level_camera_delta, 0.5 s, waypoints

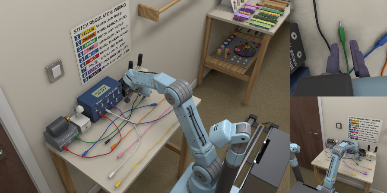R -33 1046 1166, 20 91 36, 88 0 -48, 20. Base. Camera 1939, 0 67 74, 100 1 0

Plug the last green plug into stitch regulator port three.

R505528511500502500499 B500500500
